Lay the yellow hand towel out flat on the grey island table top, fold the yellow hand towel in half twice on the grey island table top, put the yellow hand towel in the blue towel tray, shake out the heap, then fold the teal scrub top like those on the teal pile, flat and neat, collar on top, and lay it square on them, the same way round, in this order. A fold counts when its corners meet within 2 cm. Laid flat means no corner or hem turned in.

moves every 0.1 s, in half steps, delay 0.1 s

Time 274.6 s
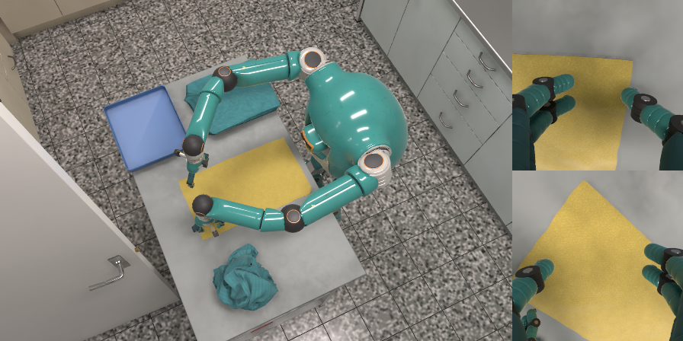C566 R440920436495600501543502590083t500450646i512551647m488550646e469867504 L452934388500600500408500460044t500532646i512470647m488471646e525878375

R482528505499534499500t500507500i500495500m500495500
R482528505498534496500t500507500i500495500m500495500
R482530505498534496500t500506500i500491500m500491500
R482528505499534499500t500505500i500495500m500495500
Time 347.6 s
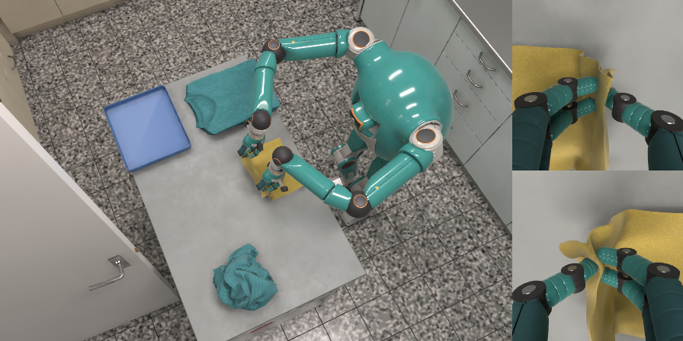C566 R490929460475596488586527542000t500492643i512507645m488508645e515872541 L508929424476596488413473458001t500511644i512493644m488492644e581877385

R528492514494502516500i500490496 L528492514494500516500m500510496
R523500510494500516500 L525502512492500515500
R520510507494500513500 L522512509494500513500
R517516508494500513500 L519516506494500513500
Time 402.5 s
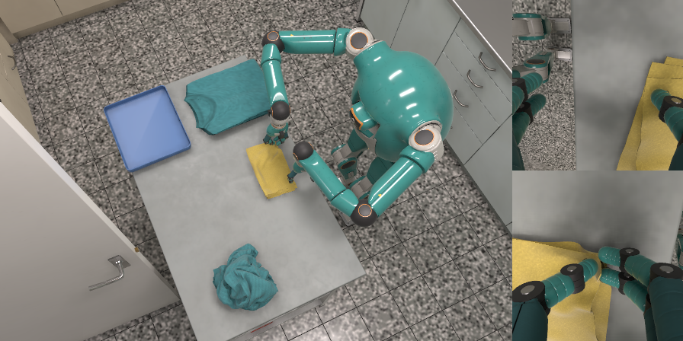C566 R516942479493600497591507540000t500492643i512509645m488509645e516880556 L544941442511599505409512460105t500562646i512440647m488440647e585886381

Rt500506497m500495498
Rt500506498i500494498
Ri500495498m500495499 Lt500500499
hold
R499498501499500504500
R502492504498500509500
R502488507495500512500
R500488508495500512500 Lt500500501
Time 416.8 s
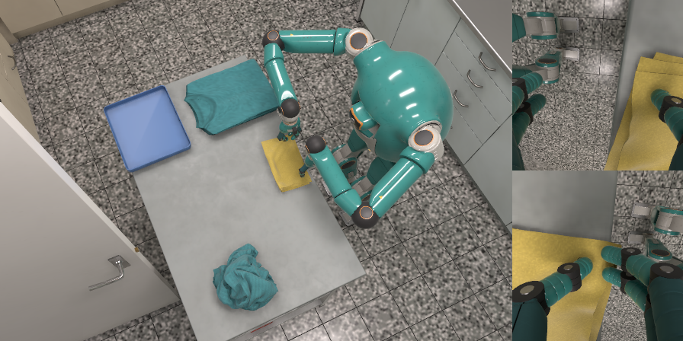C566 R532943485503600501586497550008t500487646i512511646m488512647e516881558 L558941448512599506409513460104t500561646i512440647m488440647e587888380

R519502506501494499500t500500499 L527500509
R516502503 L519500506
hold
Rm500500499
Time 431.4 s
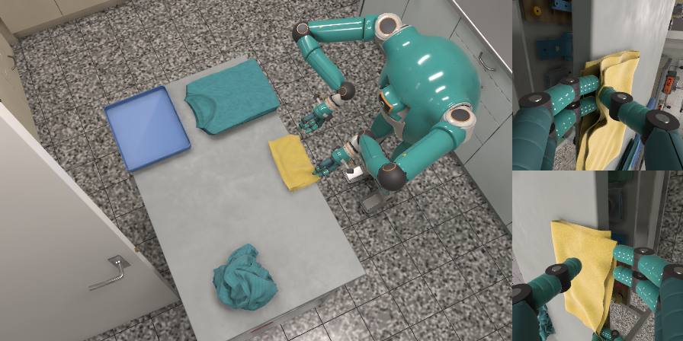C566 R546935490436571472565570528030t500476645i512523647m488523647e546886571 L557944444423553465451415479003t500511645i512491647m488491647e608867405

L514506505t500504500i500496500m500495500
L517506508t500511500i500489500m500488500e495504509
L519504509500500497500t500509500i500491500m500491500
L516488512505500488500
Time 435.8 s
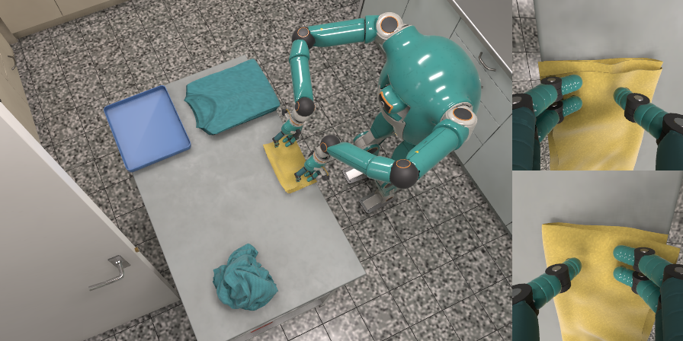C566 R522941476466593483582538542030t500476645i512523646m488523646e545881561 L542941437466593485415463463030t500524645i512477647m488477646e613854402

R480500493499496501500 L487500494
R488500495
hold
hold
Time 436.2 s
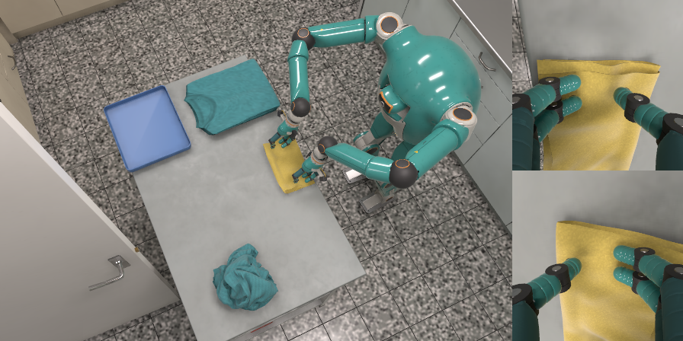C566 R519941475466592482581538543030t500476645i512523646m488523646e545882560 L541941436466593485415462463031t500524645i512476647m488477646e613854403

R501476501 L501476501
R501450501 L501452501
R500438500 L500438500i500501500
R499448499 L500446500
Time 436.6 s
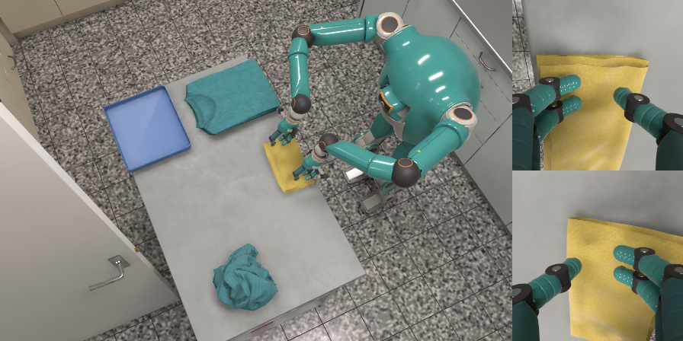C566 R519932475466592482581539543030t500476645i512523646m488523646e545877561 L541933437465593485415462463031t500524645i512476647m488477646e615850402

R497466497 L500468500
L499490499
L499500499
hold
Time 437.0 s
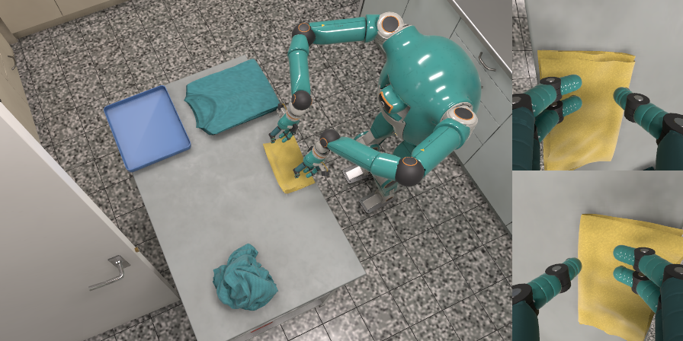C566 R519928475466592482581539543030t500476645i512523646m488523646e545875560 L541928437466593485415462463030t500524645i512477647m488477646e616848402

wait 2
R507526501501504499500
R514550499501508499500
R517562499501510499500
R514554499500510500500
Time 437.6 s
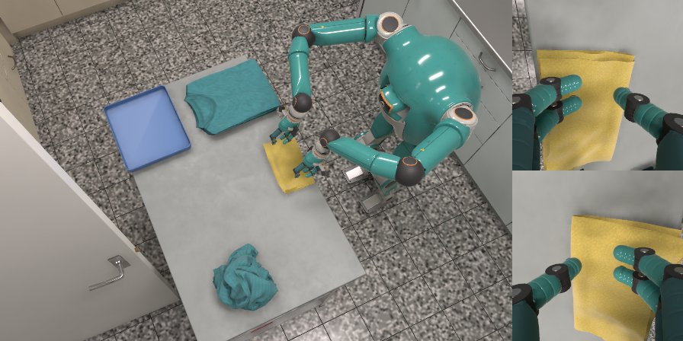C566 R521935475466593484583538541030t500476645i512523646m488523646e545880559 L541928437466593485415462463030t500524645i512477647m488477646e615848402

R508536500
R501516499
R491504498
R486502495
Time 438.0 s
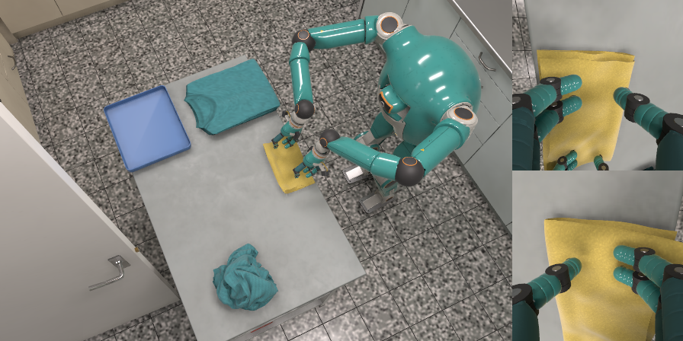C566 R522941475466593485585538538030t500476645i512523646m488523646e546882558 L541928437466593485415462463030t500524645i512477647m488477646e616848402

R483500492
R484500491
R484500491
R483498492
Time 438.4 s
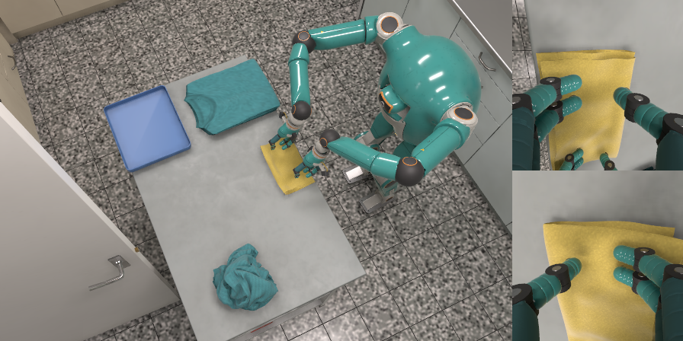C566 R519941473466593485585537538030t500476645i512523646m488523646e546882557 L541928437466593485415462463030t500524645i512477647m488477646e616848402

R488482495
R497466497
R500456500
R500458500
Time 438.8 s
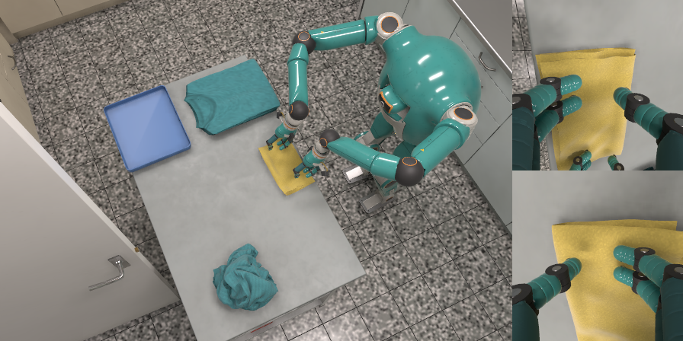C566 R517937472466593485585538538030t500476645i512523646m488523646e546879555 L541928437466593485415462463030t500524645i512477647m488477646e615848402

R500472500
R500492500
hold
hold
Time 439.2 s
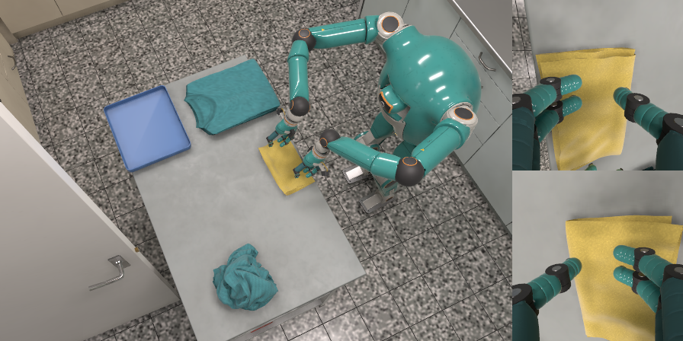C566 R517932472466593485585538538030t500476645i512523646m488523646e545878556 L541928437466593485415462463030t500524645i512477647m488477646e616848402

hold
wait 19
R499516499 L490524502
R499532499 L482548505
R499540499 L478560507501500499500
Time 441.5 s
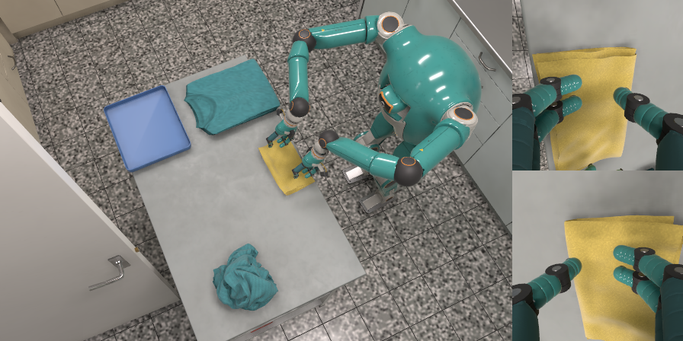C566 R517934472466593485585538538030t500476645i512523646m488523646e545878555 L539932437466593485415462463030t500524645i512477647m488477646e615849402

R497534497 L478550504e478528515
R499524499e500506494 L487536502
R503516500 L497518503
R512502505500502500500 L507504504
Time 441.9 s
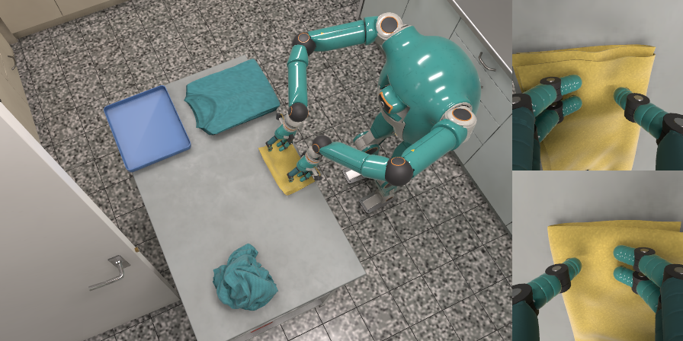C566 R516941472465593485585538538030t500476645i512523646m488523646e546881555 L536941438466593485415463462030t500524645i512477646m488477646e610855406

R525506509 L517506508
R527500511 L520502507
R529500513 L520500507
R529500513 L522500509i500498501
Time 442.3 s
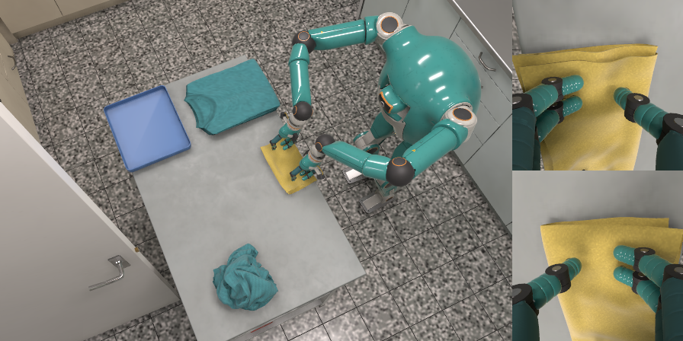C566 R522941474466593485585537537030t500476645i512523646m488523646e546882557 L540941439466593485415463462029t500524645i512479646m488477646e611855405

R530500511 L522502509
R529500513 L520502507i500497501
R527500511 L519502506
R516500506 L512502505i500496501m500499501
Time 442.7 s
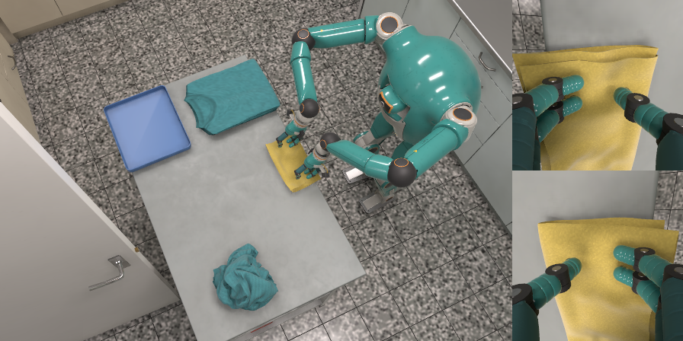C566 R528941477465593485585537537030t500476645i512523646m488523646e545882560 L544941441466593485415463463029t500524645i512479646m488477646e612854403

hold
Li500495501
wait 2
R513488504498498509500 L510488507498502509500i500495501
R527478509494498516500 L520476513495502514500m500498500
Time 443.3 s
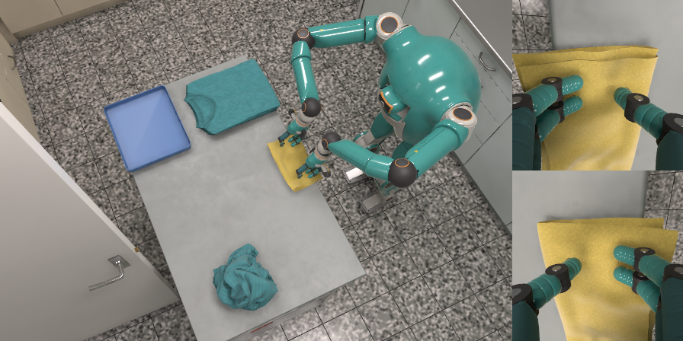C566 R529941477465593485585538537030t500476645i512523646m488523646e545882561 L545941441465593485415462463029t500524645i512478646m488478647e613853403

R532472510492500517500 L525470517492500517500m500499500
R530478511492500517500t500498500i500502500m500502500 L528476517492500517500t500502500i500499500m500498500
R535492512491500522500 L534490520490500520500i500501500m500499500e500490503
R542508516490500526500t500497500i500503500m500503500 L539506522487500526500t500503500i500500499m500497500
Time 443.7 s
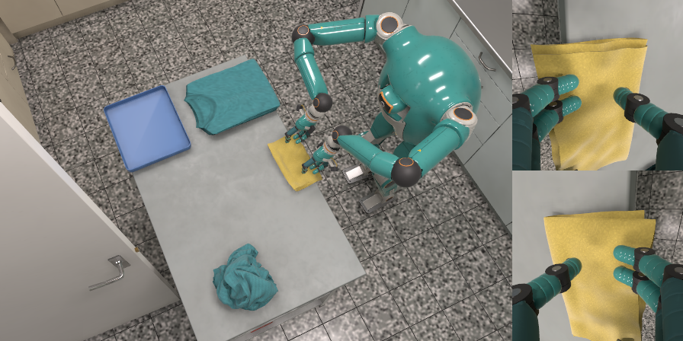C566 R535936479453586480578551535032t500475645i512524646m488524646e545881564 L550936445453586480421449466033t500525645i512474647m488476647e614850402

R545514516489500527500 L542514525487500529500
R545514516487500529500t500497500i500503500m500503500 L544514523487500529500t500503500i500498500m500497500
R543514518487500529500e505530491 L544514523487500529500e472532525
R541516518489500527500 L539516522489500527500
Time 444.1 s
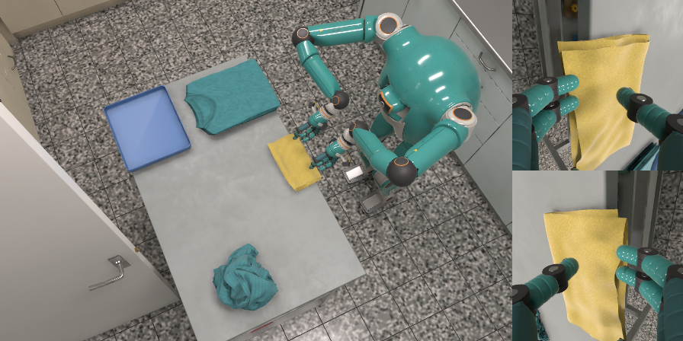C566 R545938483436572472566569529038t500472645i512527647m488527646e546888564 L559938450437572472433431472038t500528646i512473646m488473647e610856406

R526518510490500523500e503504473 L525518514491500525500i500499500
R514524502491500519500e495466452 L512522505493500520500
R510524495492500517500e494418417 L503522500491500519500
R501520501494502516500e501406409 L501520499492500515500
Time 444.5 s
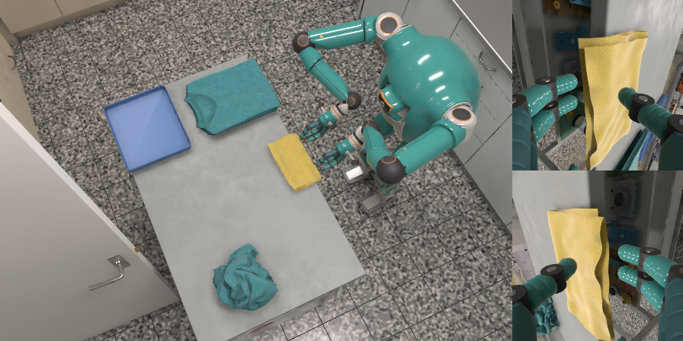C566 R549941484426559467554580524040t500471645i512528647m488528647e546886558 L563941452426560469445420476040t500529646i512472647m488472647e606863410

R493506505496502510500e504436445 L501510501495500509500
hold
hold
L499498499
